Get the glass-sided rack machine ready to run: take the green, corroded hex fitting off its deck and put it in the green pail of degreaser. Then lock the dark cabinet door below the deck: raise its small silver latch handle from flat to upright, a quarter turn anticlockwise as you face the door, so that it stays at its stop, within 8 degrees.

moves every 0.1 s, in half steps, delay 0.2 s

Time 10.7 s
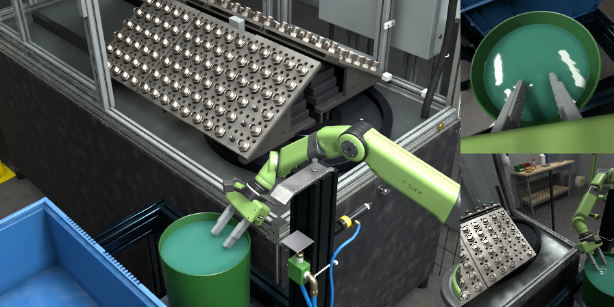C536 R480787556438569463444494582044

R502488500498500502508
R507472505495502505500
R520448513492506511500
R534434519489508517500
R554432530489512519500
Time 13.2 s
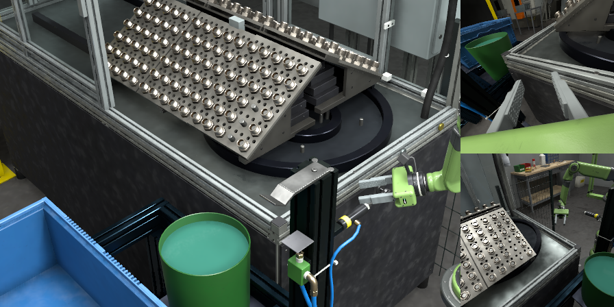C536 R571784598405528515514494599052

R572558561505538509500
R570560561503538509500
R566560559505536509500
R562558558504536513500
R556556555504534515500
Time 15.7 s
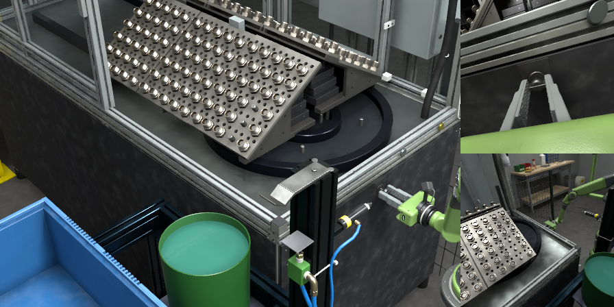C536 R596814640432500573573500568028

hold
hold
R498500500507498491500
R498500500517498480500
R498500500536498461500
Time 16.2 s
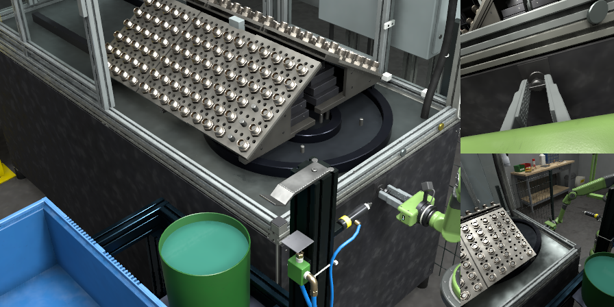C536 R596814640432500573573500568028

R498500500551498445500
R498500500563500433500
R498500500568500427500
R500500502570500424500
R500500502570500426500
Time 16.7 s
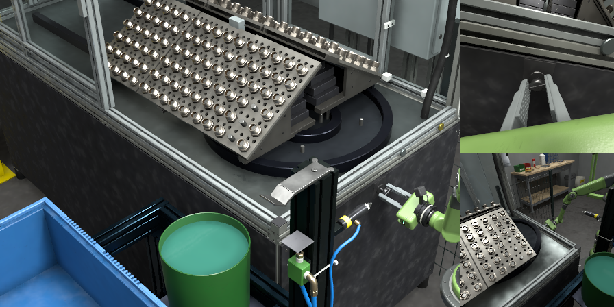C536 R596814640432500573564451559028

R500500502565500429500
R500500502558500436500
R500500502544500452500
R500500502527500470500
R500500502512500486500
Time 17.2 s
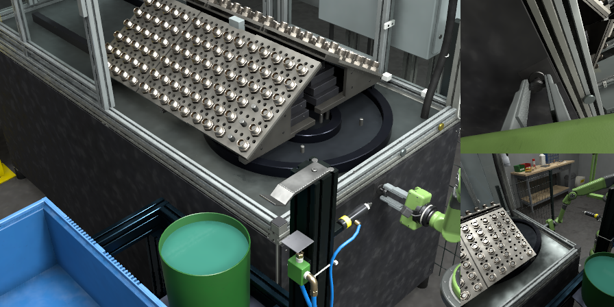C536 R596814640431500573513402512028

hold
hold
R500500502500500498524
hold
hold
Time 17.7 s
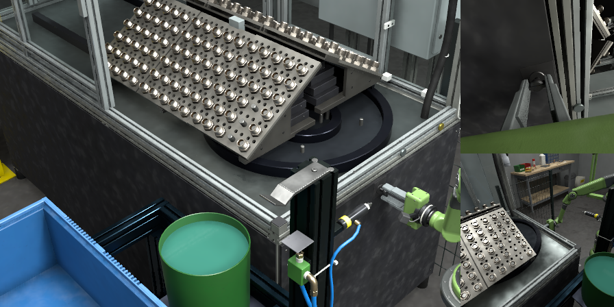C536 R596814640431500573500400500028

hold
hold
hold
R502500498
R507500493
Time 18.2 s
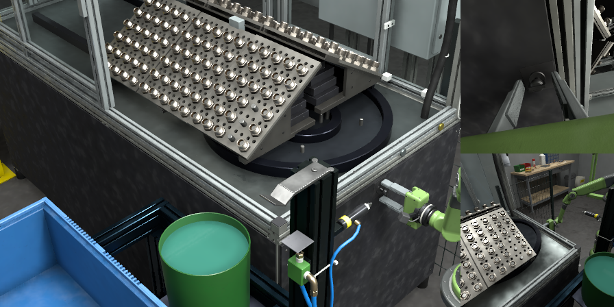C536 R595814640431500573499400500052

R515500484
R529500468
R541500456
R548498451
R546498450
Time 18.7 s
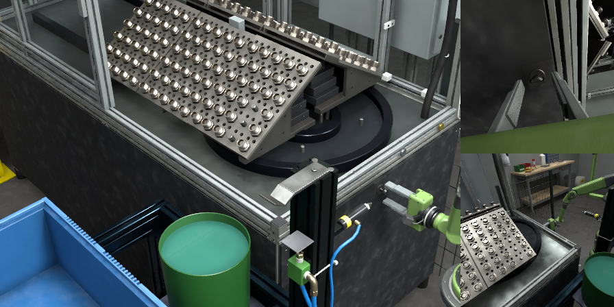C536 R599814636432500573499400500052

R534500463
R522500477
R510500489
hold
hold
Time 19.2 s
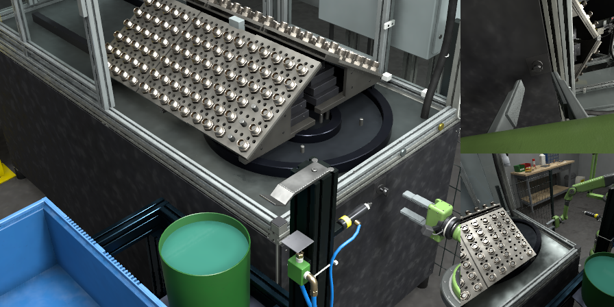C536 R609814626431500573499400500052

hold
hold
hold
hold
hold
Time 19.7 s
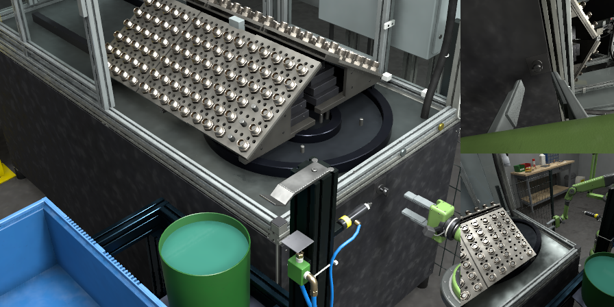C536 R609814625431500573499400500052

hold
hold
hold
hold
hold
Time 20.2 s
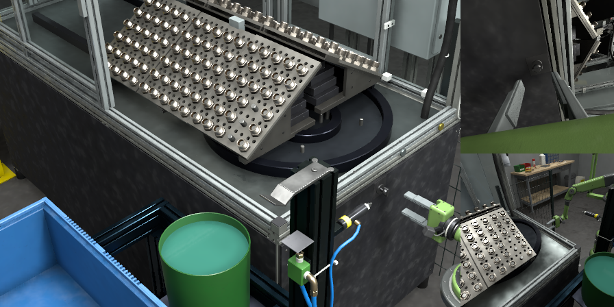C536 R609814625431500573499400500052

hold
hold
hold
hold
hold
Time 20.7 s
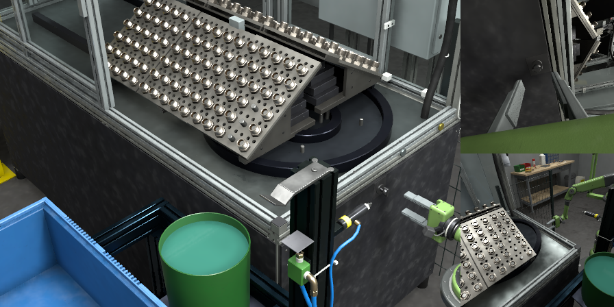C536 R609814625431500573499400500052

done
